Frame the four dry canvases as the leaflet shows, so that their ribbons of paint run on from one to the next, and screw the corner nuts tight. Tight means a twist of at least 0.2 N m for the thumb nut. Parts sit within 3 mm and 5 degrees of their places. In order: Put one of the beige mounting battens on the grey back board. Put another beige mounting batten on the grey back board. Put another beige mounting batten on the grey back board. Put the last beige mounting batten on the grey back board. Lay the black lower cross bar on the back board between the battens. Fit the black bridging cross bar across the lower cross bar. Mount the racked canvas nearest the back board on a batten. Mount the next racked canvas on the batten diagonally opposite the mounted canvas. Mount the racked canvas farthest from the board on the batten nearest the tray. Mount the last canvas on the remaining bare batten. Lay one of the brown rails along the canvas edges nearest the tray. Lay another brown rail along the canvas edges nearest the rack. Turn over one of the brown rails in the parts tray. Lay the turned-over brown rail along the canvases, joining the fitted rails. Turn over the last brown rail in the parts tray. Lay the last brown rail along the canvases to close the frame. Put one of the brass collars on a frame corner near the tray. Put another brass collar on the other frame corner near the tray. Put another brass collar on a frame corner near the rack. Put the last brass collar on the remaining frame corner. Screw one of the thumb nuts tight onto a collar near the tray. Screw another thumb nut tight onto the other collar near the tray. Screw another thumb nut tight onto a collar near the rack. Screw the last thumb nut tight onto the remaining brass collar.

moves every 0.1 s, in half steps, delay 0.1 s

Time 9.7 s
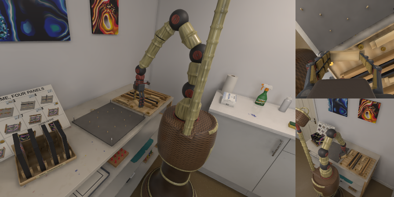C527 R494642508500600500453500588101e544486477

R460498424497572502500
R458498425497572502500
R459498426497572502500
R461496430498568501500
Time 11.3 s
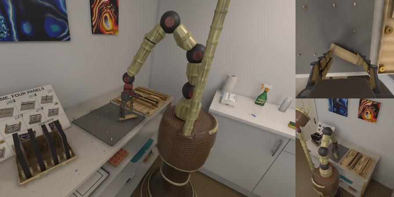C527 R476649476500600500551500586090e531491465

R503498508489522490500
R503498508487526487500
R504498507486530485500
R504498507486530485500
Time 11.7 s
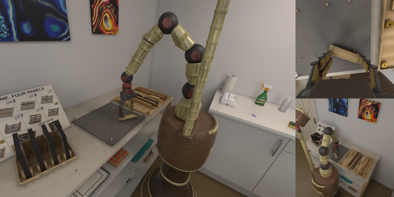C527 R476649477506600493562502578091e528492468

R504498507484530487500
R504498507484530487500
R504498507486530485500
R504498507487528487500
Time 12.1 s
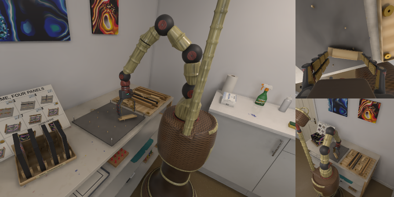C527 R477649478513597481578502563112e524495473

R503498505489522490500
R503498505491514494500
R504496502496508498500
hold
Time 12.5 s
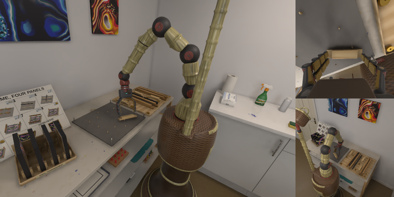C527 R477649480516594471587500549112e522498478

hold
hold
hold
R502512496498498497500
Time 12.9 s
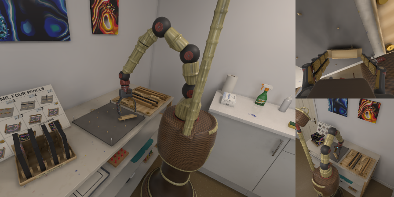C527 R477649479516594471587500549112e522498478

R505524492495498496500
R506530491
R506520494
R507510496
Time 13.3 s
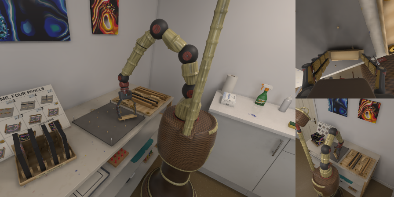C527 R477653478518593469587500549112e518501479

hold
hold
R501496502500500500478
hold
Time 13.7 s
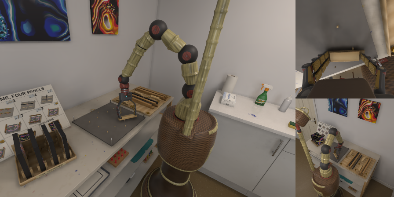C527 R478655478518593469587500549112e518502479

hold
hold
hold
hold
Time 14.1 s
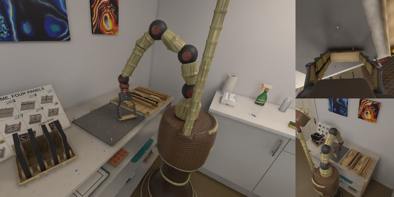C527 R477655478518593469587500549102e518502479

hold
hold
hold
hold
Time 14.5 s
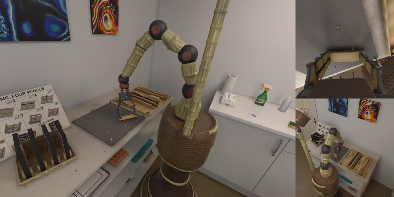C527 R477655478518593469587500549102e518502479

hold
hold
R504498499
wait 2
R504482499501498502500
R504468499504494502500
R503468501508484509500
R503480501513474513500
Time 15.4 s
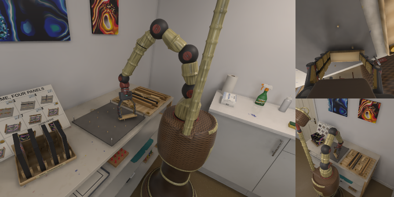C527 R478652478518594470586500551101e520499478

R503490501515468516500
R500492500517466515500
R503494501517466515500
R501492502517468515500
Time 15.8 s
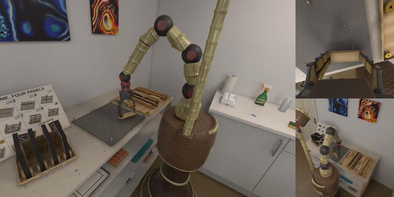C527 R478650478513598482574502567101e524495472

R503490501515468516500
R503490501515470516500
R502492499513476513500
R500494500508484509500
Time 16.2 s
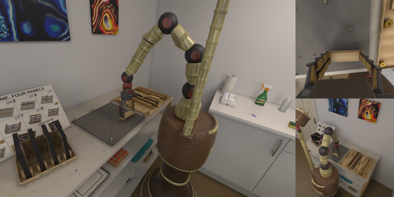C527 R478649478505600496557501582101e530492467

R500496500505492504500
hold
hold
hold
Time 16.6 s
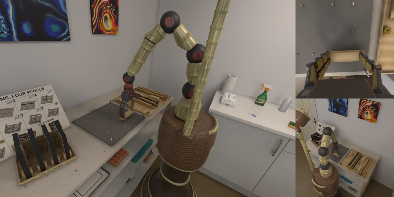C527 R477649478501600500551499586101e531491466

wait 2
R506496501
hold
R504496502
hold
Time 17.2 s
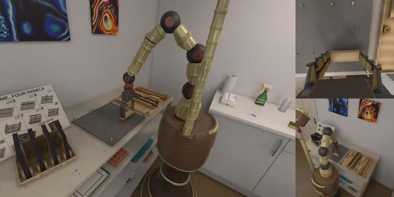C527 R478649478501600500551499586101e532491466

hold
hold
R504514502
R504528502
R504532502
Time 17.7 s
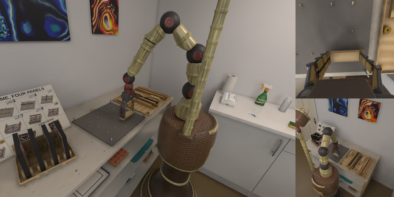C527 R478651478502600500551499586101e531491466

R501522502499500503500
R503516501
R506514501
R504508502
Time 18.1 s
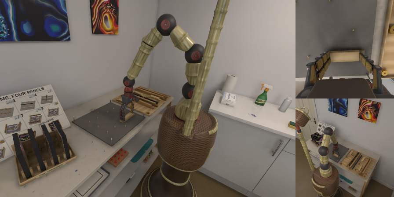C527 R478656478500600500551500586101e527495467

hold
hold
R504502502500500500514
R504502502500500500511
hold
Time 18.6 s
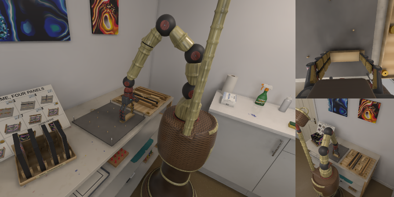C527 R478656478501600500551499586101e526495467

hold
hold
hold
R503494498
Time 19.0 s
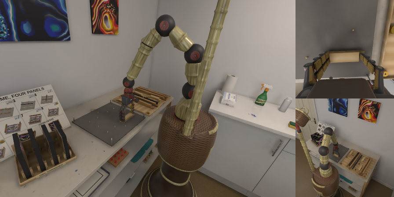C527 R478657478501600500551499586111e526495467

hold
R503484501
R503462501
R501442509499504503500
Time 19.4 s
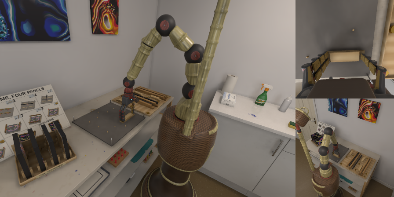C527 R478656478501600500551499586113e526495467

R497434521499510503500
R491446542500524500500
R483468561499542498500
R477488579499556498500
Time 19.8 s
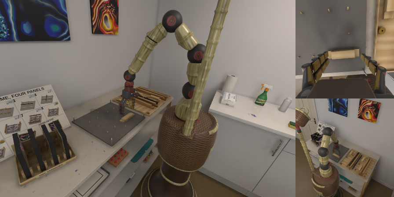C527 R477645482500600500557500582113e534489467

R475496593499564498500
R474496600502568499500
R477496603502570499500
R476496602503570501500
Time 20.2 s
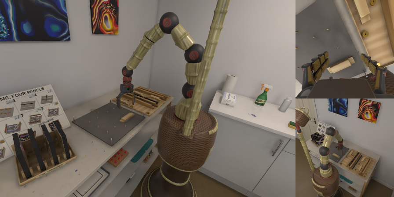C527 R471644502501600499589500546113e530493478

R474496603501570502500
R473498601501570502500
R474498603501570502500
R475498597503566501500
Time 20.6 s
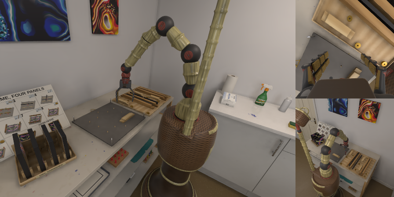C527 R466644519500600498600500504113e527496486

R477496589502560499500
R481498574501552502500
R485502558501544502500
R492512536503530501500
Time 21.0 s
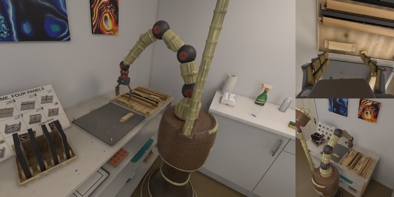C527 R460644539500600498591499458113e523503497

R495524522503514501500
R499528510
hold
hold
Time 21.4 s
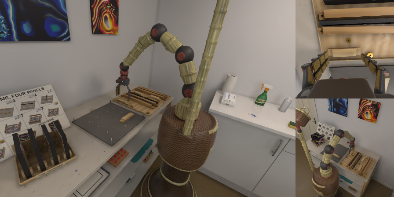C527 R459649543500600499586499449113e520506499

hold
hold
hold
hold
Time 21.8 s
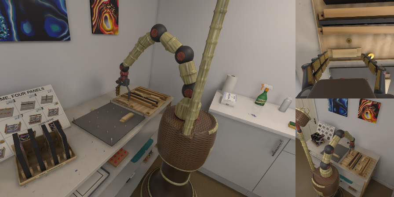C527 R459649543500600499586500450113e520506499

R499498498
hold
hold
hold
R503518501
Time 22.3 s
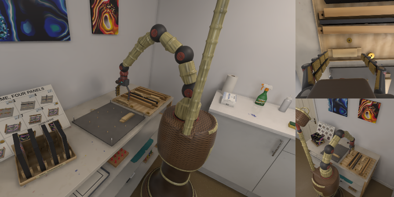C527 R459649543500600499587500450113e520506499

R504540502501500497500
R504548499
R501534502
R502516499501500502500
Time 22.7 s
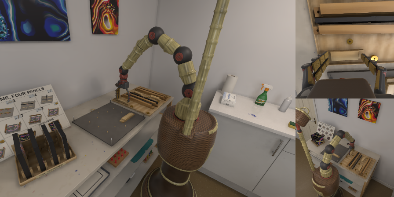C527 R459657543501600499586498450113e517510501

hold
hold
R503496501500500500478
hold
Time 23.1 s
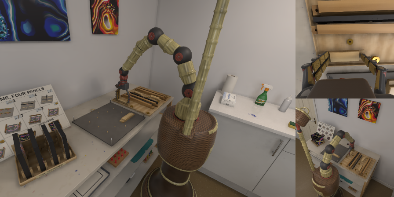C527 R459658543501600500586499450113e517511501

hold
hold
hold
hold
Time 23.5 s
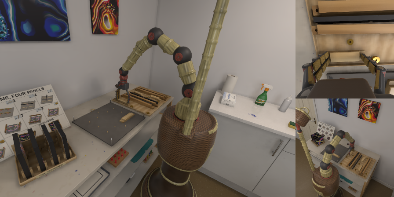C527 R459658543501600500586499450105e516511502

hold
hold
hold
hold
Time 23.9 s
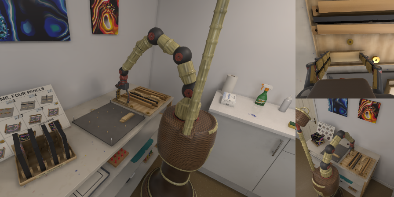C527 R459658543501600500586499450102e516511502

hold
hold
R502472499
R501448497
R497422492501496502500
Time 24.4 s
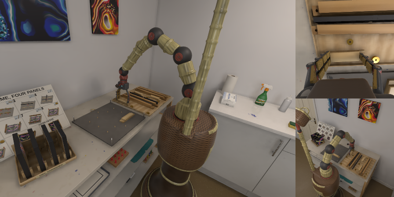C527 R459657543501600500586499450101e517511501

R497422481500488500500
R490442470500472500500
R485470459499456498500
R478492448499440498500
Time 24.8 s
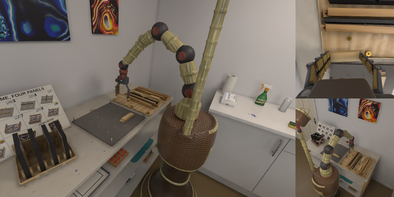C527 R458643540500600500591500458101e522503496

R472496439500432500500
R471496430500430500500
R473494429498428501500
R473494429498428501500
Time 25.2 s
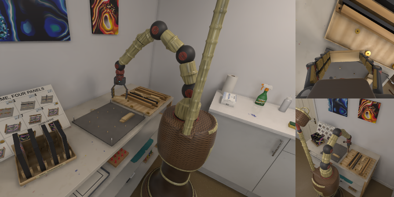C527 R452643527501600501600499507101e519501488

R474498431497428499500
R472498432499430498500
R472498432500430500500
R475498435498434501500
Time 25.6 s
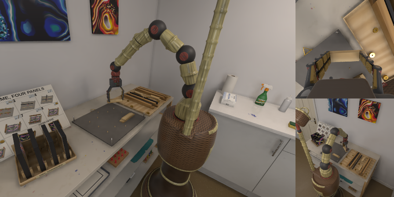C527 R447642514502600500587498550101e516502483

R479498442498440501500
R484504458498450501500
R488512470500462500500
R495526482500478500500
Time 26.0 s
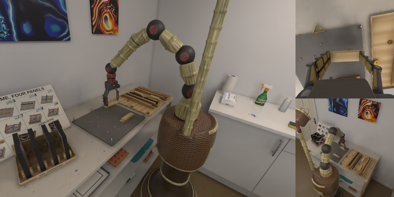C527 R441643502501600501556499583101e513503477

R498532489
R502524496498500501500
hold
hold
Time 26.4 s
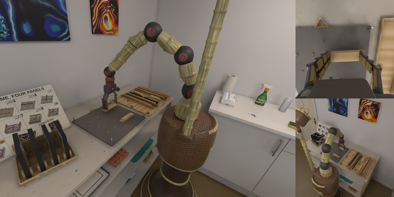C527 R440649500501600500551499586101e511505477

hold
hold
hold
R501512502
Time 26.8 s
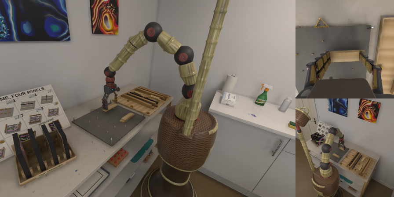C527 R440649500501600500551499586101e511505477

R504528502
R506532501
R503522501499500503500
R503516501
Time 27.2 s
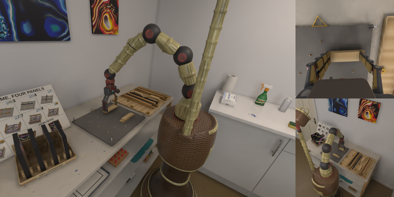C527 R440654500501600500551499586101e508508478

R504514499
hold
hold
R503500501
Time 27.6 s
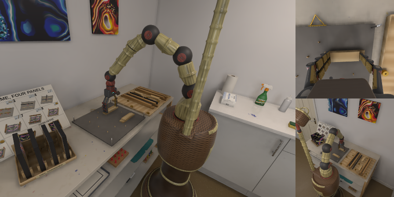C527 R440656500501600500551499586101e508509478

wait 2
R503500501500500500514
R503500501500500500511
hold
R503500501
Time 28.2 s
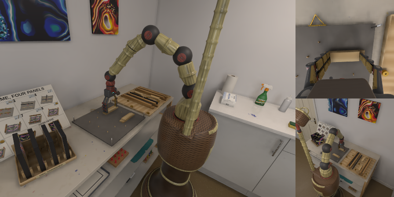C527 R440657500501600500551499586107e507509478

hold
hold
R503482501
R503458501
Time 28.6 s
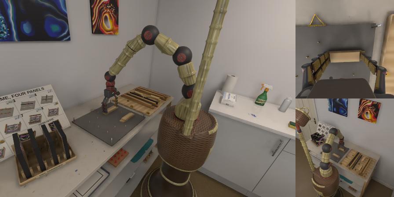C527 R441657500501600500551499586113e508509478

R508436512500494500500
R520428530500486500500
R534444556500476500500
R546468582500466500500
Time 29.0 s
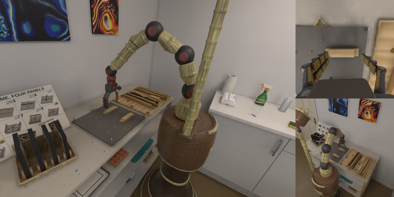C527 R443644505500600501543499590113e515502479

R554490598499458498500
R557498602499456498500
R557498602500456500500
R558496601502456499500
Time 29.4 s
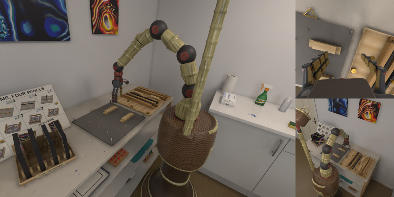C527 R453644523500600499518501598113e519501486

R557496602502454499500
R557496602502454499500
R557498602502456499500
R557498602503456501500
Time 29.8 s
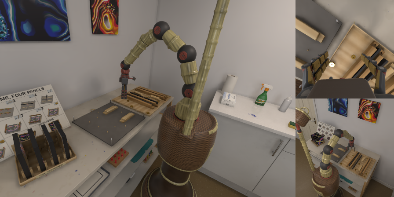C527 R464644543501600499486501599113e524502496

R557498602503456501500
R558496601502456499500
R558496601503456498500
R557498602503456498500
